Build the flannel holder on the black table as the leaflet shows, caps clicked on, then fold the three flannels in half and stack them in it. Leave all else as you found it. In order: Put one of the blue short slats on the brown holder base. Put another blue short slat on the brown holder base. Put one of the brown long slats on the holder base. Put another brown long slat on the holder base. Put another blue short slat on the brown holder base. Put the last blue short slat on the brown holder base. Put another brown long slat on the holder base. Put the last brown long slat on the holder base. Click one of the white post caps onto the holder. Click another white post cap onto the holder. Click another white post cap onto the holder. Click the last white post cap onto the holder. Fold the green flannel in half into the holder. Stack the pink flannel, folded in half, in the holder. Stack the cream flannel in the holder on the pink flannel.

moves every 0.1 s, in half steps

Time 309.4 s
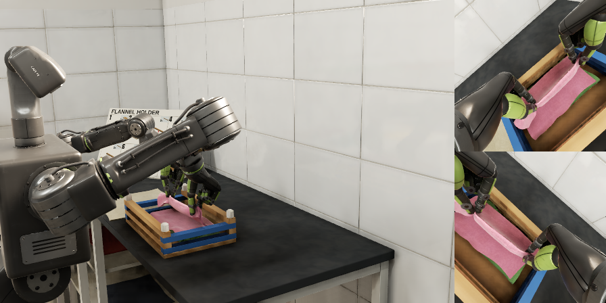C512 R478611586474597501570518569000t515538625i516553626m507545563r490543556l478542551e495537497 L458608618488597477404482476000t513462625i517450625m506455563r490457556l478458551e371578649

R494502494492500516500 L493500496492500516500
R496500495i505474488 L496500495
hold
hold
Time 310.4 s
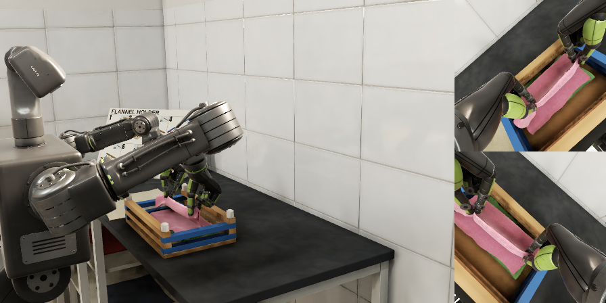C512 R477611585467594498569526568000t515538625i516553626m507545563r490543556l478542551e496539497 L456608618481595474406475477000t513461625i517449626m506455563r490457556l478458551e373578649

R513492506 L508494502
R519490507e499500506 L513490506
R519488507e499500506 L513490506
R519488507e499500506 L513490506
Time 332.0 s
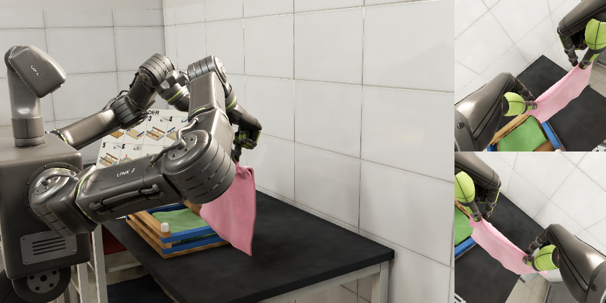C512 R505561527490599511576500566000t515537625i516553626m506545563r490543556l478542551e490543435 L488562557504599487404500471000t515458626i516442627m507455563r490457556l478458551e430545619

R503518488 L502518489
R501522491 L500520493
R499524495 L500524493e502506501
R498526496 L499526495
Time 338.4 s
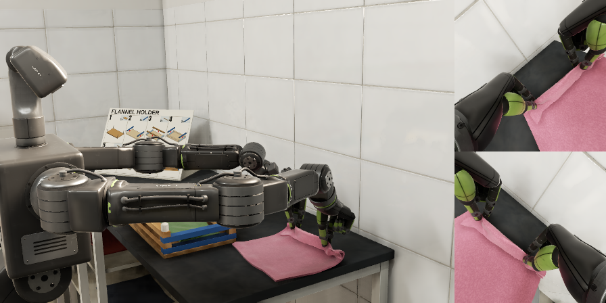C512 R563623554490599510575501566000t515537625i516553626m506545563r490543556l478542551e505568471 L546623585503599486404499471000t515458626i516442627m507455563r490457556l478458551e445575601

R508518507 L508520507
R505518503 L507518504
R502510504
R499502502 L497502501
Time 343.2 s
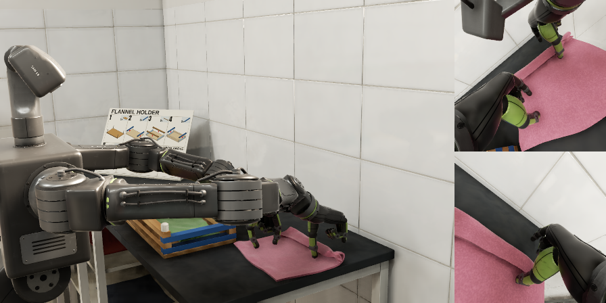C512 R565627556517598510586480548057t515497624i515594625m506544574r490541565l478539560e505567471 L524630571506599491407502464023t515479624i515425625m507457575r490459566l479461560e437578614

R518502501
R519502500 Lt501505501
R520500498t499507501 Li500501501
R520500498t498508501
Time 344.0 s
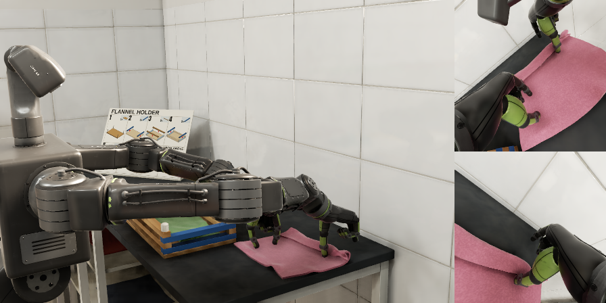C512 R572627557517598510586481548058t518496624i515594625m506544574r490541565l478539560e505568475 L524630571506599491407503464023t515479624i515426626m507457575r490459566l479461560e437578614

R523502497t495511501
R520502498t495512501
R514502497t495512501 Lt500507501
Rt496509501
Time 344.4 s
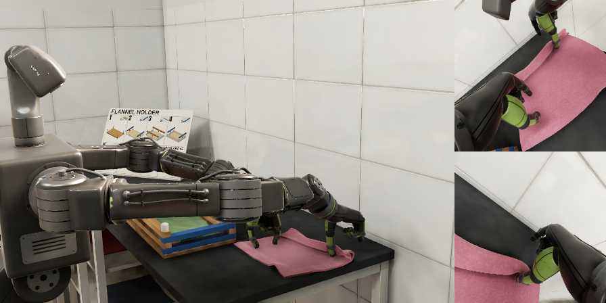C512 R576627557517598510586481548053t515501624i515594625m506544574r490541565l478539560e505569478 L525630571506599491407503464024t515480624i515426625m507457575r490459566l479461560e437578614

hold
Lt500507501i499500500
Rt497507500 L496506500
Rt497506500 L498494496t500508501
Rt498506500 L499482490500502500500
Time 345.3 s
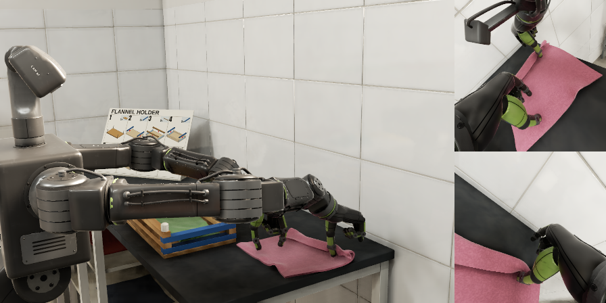C512 R576627557517598510586480548052t514501624i515594625m506544574r490541565l478539560e505569477 L528627561504600491402502482027t515483625i515426625m507457575r490459566l479461560e440576610

L515496448501532498500
L514496450501532498500
Rt498503500 L514496450500530500500
Rt499503500 L514496450500530500500
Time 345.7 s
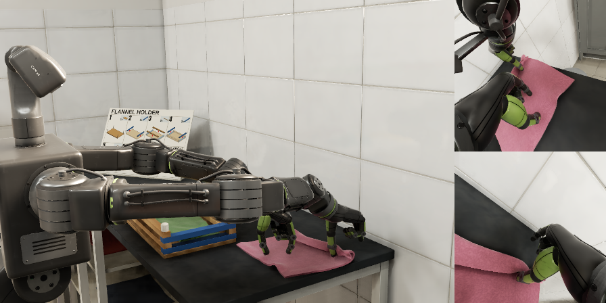C512 R576627557517598510586480548053t514501625i515594625m506544574r490541565l478539560e505569478 L531627550502600491400502505025t515481624i515426625m507457575r490459566l479461560e444577603

L512498449501532498500
Rt499502500 L512500453501528498500
L508506467498518499500
L505512484
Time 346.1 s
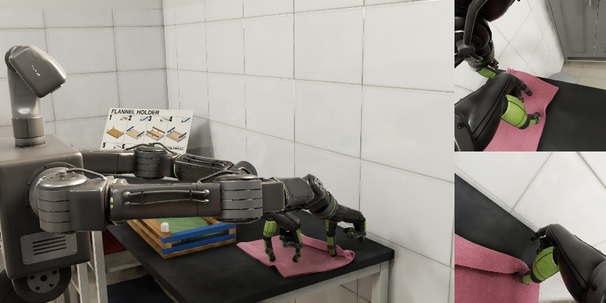C512 R576627556517598510586480548053t515501625i515594625m506544574r490541565l478539560e505569478 L534628541500600491403502522025t515481624i515426625m507457575r490459566l479461560e447578595

Rt498502500 L502516492
L501516494
Rt498501500
Lt501497500i500503500m500500499
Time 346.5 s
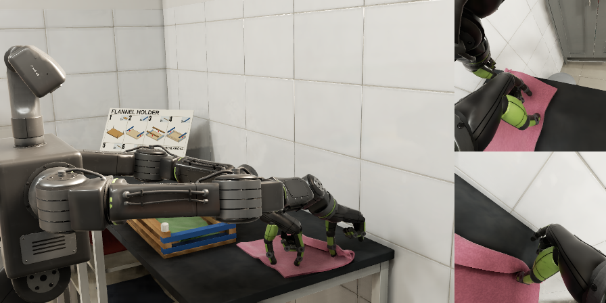C512 R576627557517598510586480548053t515501625i515594625m506544574r490541565l478539560e505569478 L535630540501600491403503522026t514483624i515426625m507457575r490459566l479461560e447579593

Lt502492499i501507499m500500497r500500498l500500498
Rt499500500 Lt502489499i501510499r500500497l501500497
Lt502490499i501507499m500500497
R506502501 Lt502492500i500502500m500500497r500500497l501499497
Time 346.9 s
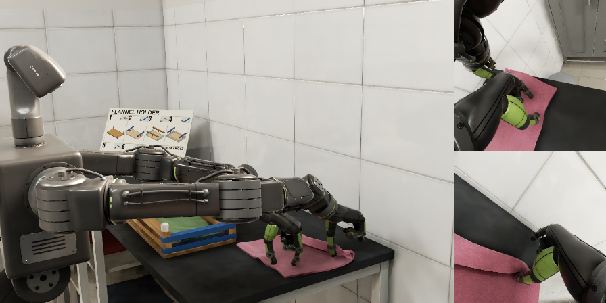C512 R576627557517598510586480548054t515500625i515594625m506544574r490541565l478539560e505569478 L534630540500600491403502522021t514481624i516433625m507457571r490460563l479461557e447579593

R512502503t499500500 L500508500t501493500m500500497r500500497
R516502505t499501500 Lt501494500i499499500m500500497
R519502504 Lr500499499l500500499
R519500504t498506500 Lt501495499m500500501r500499500l500500501
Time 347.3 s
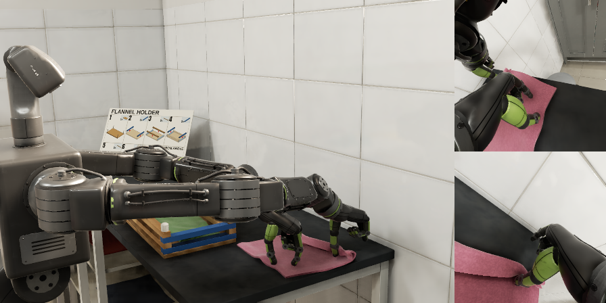C512 R579627558517598510586481548060t515494623i515594625m506544574r490541565l478539560e504570481 L534630540500600491403502522022t513481624i515433625m507457568r490459561l479460555e447579592

R517500506t498507501 Lt502495500i500498501r500500501
R519500507t499509501 Lt502496500m500500503r500500502l500500502
R517500506
R516500505t500508501 Lm500500502r500500502l500500502
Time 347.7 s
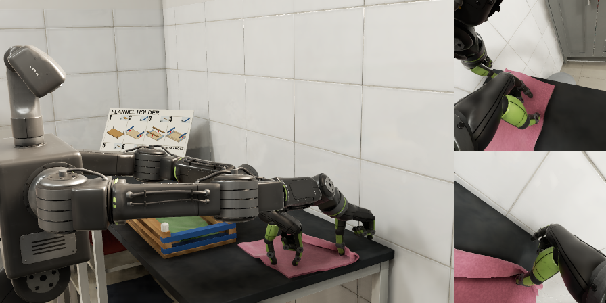C512 R583627559517598510586480548057t515496624i515594625m506544574r490541565l478539560e504571486 L535629540500600491403502522022t514481625i516431625m507457571r490459563l479460557e447579592

R516498505
Rt500509501 Lm500500502
R503500502 Lr500500501
hold
Ll500501501
Rt500510500i500494500
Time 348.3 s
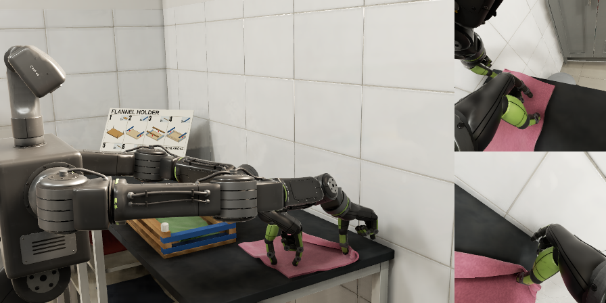C512 R584627560517598510586480548054t514500624i515594625m506544574r490541565l478539560e503572488 L535629540500600491403503522023t514482625i516431626m507457573r490459564l479460558e447579592

R502502501502500497500t500513500i500488500
R503506499503500495500t501513500i500488500
R506504501503500495500t501506500i500497500
R511506502503500495500t501520499i501488499m500500498r500500499l501501498
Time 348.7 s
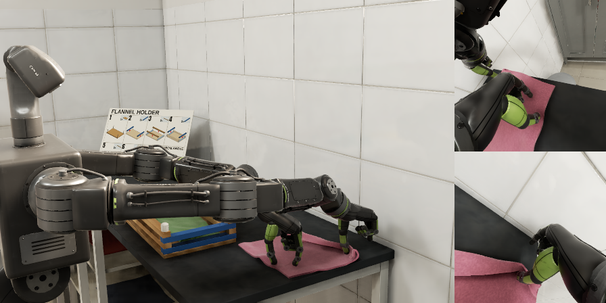C512 R585627560519598511585478547046t515502624i515582625m506544574r490541565l478539560e503573488 L535629540501600491403503522022t514481625i515431626m507457573r490459564l478461559e447579592

R514506504501500494500t500509501i501493500m500500501r500499500l501500499
R516506505502500492500t501525499i502480497m500500498r500500498l501500498
R517506506t499514500i500493499m500500501r500500501l500500501
R517506506504500493500t500530498i501484496m500500497r500501498l500501498
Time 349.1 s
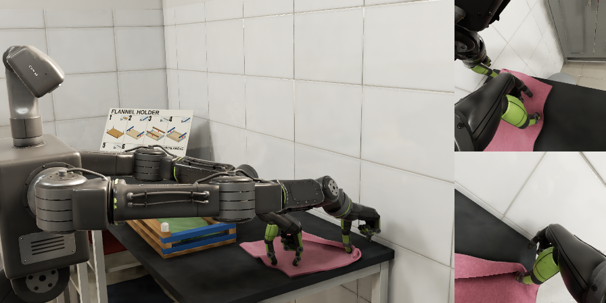C512 R587627560521597512585476547038t516502624i517566624m506544573r490540564l479539558e503574490 L534629540501600491403503522023t514481625i515430626m507457573r490459564l478461559e447580592

R517506506504500493500t499513500i499497500m500500501r500500501l500500501
R517506506502500492500i499514502m500500502r500500502
R519504504503500490500t499507500m500500502r500500502
R517506503t498512500m500500501r500500501
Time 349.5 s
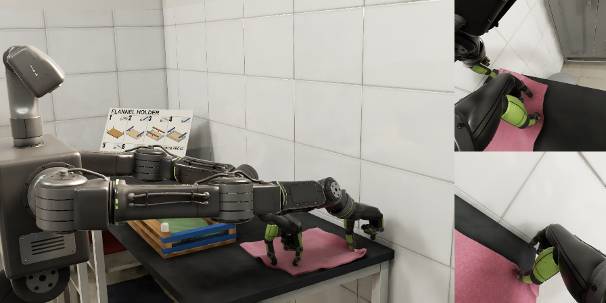C512 R589626562524596514584472547041t516503624i515575625m506543574r490541566l479539559e502575493 L534629540501600491403503522022t514481625i515430626m507457573r490459564l478461559e447580592

Rt498516500 Lt501497500
Rt498520500
Rt498522499
Rt498525499
Rt497527499
Rt498529498
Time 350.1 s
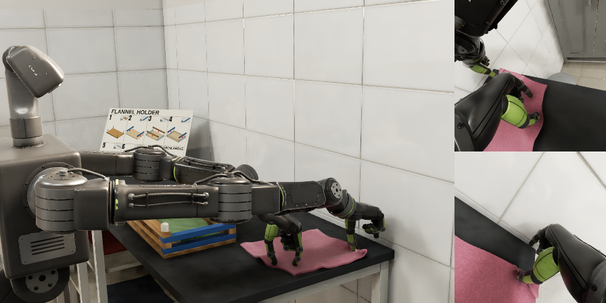C512 R590626562525596514584472546042t516504624i515579625m506543574r490540566l479539559e502575494 L534629540501600491403503522021t514480624i515430626m507457573r490459564l478461559e447580592

R509508501t498530497
Rt498529497 Lt502499500
Rt498528496
Rt500507499
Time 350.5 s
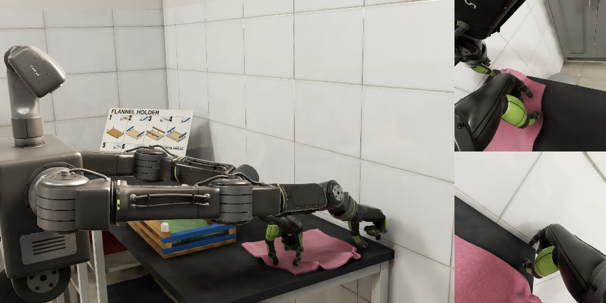C512 R591628562525596514584471546013t514533622i515579625m506543574r490540566l479539559e502576495 L535630540501600491403503522020t514479624i516431625m507457573r490459564l479461559e447579592

R497496501502500497500t501487502
Rt501481503 Lt501497500
Rt501484502
R498496499
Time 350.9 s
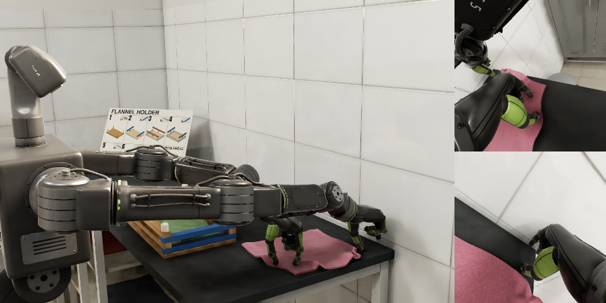C512 R592628562527595515583469546027t515519624i515579625m506543574r490540566l479539559e502576494 L535630540501600491403503522020t514479624i516431626m507457573r490459564l479461559e447579593

Rt501494500
R496494500t500503500i500495500 L496506500
R490472494t500505500 L496490500
R484448484t500505500 L496474502500498500500e502480504
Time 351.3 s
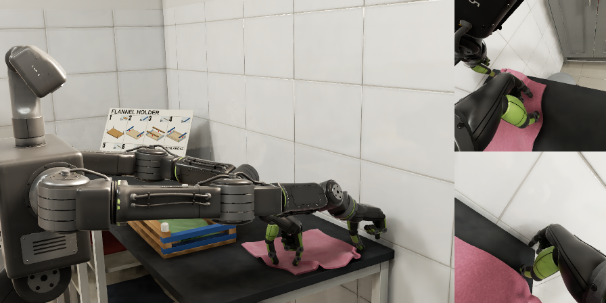C512 R591626562527595515583469546025t515520624i515575625m506543574r490540566l479539559e503574492 L535629540500600491403502522019t514477624i516431626m507457573r490459564l479461559e447579593

R478452475499500502500t500500501i500499500 L495474523501488498500i499501500
R473472472497500505500t500507499i500492499m500500499r500500499l500500499 L492484544499478497500t500504500i499495500m499500502r500501502l500500501
R472486474496500507500t500501500i500497500m500500501r500499500l501500500 L490494555498472499500
R473490475496500507500t501509498i501492499m500500499r500500499l500500499 L492496556499472502500
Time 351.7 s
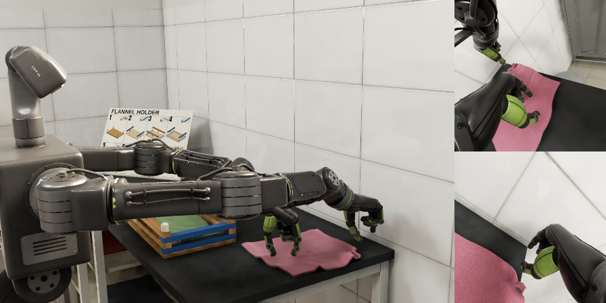C512 R587619556524596513584472546017t515525624i515570625m506543574r490540565l479539559e504568481 L534626547502600491400503509022t514479624i515428626m506457574r491460566l478461560e445576599

R474490473496500507500t500498501i500502501m500500501r500500501l500500501 L493496554499472502500i500498500
R475488471496498507500 L493496554500472500500
R475486471496498507500t499495501 L491496553498472499500
R476488474497500505500 L491498553498472499500
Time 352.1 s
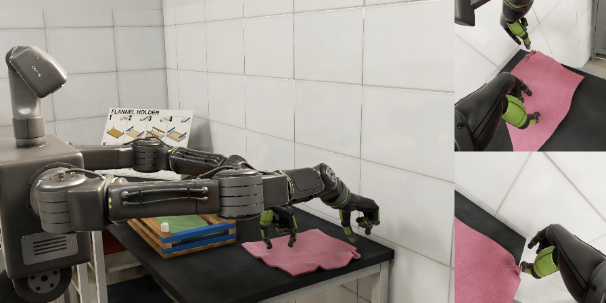C512 R582617549519598511585478548019t515523625i516571626m506543575r490540566l478539560e505565472 L533625559504599490401503487024t514481624i515426626m506457575r490460566l478461560e443575605

R478500482 L491498553500472500500e490492520
R483514490 L493500550500476500500
R485518493 L497506533500484500500
R488520493 L499516513
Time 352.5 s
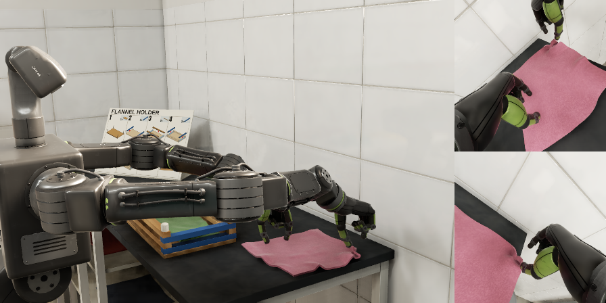C512 R579619546518598510585479548020t515522625i516571626m506543575r490540566l478539560e504565468 L532626569506599491405503470024t514481624i515426626m506457575r490460566l478461560e441575609

R491526495 L502520501
R494530499 L502520501
R496518500 L501510503
Lt501499500
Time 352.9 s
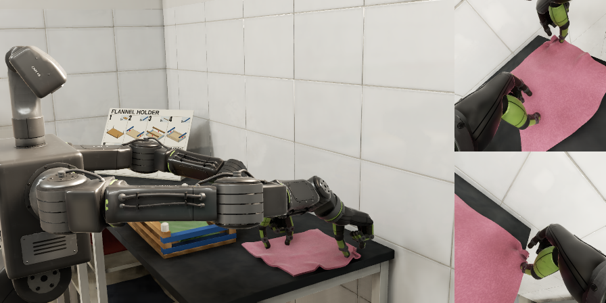C512 R578625545518598510585479548020t515522625i516571626m506543575r490540566l478539560e504568467 L532630569506599491405503470025t514482624i515426626m506457575r490460566l478461560e441577608

hold
R499498502
Rt500507500i499494500
R498496503
R500496504t500506500i500493500 Lt501498500
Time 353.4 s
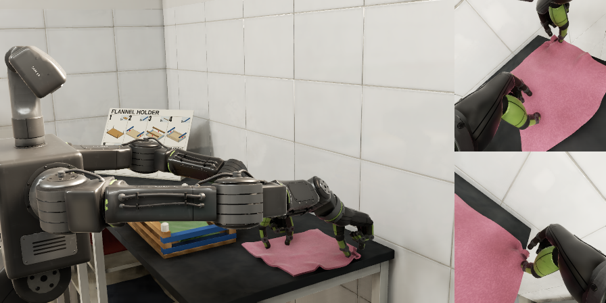C512 R578625546518598510585479548014t515527625i515567626m506543575r490540566l478539560e504568468 L532630569506599491405503470025t515482624i515426626m506457575r490460566l478461560e441577608

Rt500505500i501493500
Rt500505500i501493500
Rt500505500i501493500 L497504501i500499499
Rt500505500i501493500
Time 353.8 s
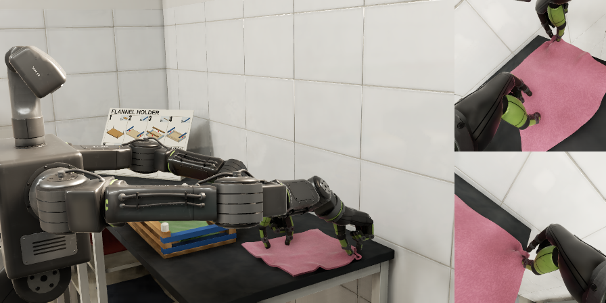C512 R578625546518598510585479548004t515532625i516559626m506543575r490540566l478539560e504568468 L532630569506599491405503470025t515482624i515426625m506457575r490460566l478461560e441577608

Rt500505500i501493500 Lt501497501
Rt500506500i501493499
Rt500506499i501493498 Li500500501
Rt500506499i501493498
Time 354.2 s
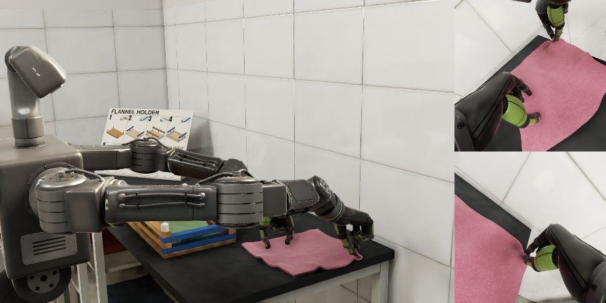C512 R578625546518598510585479548000t515538625i517553626m506543575r490540566l478539560e504568468 L532629569506599491405503470025t515481625i515425625m506457575r490460566l478461560e441577608

Rt500507499 Lt502497499
Rt500507500
Rt501507498i501493498m500500499
Rt502517493i503483493m500500497r500500497l501500498
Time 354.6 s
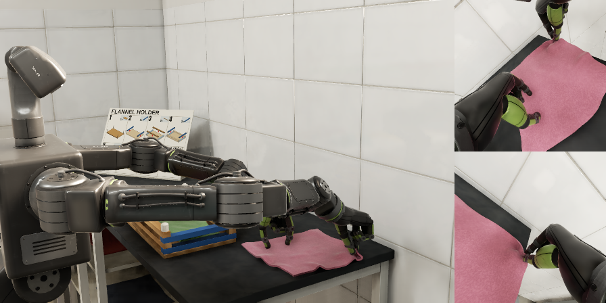C512 R578625546518598510585479548000t515540626i517552626m506543574r490540566l478539560e504568468 L532630569505599491405503470025t515481624i515425626m506457575r490460566l478461560e441577608

R499496502t503526488i505474488 L499506502
R513498506t503528487i505473486m500500497r500500497l501500497 L499508502i499501500
R528500508i505474487m500500497r500500497l501500497 L497512501
R533502511m500500497r500500497
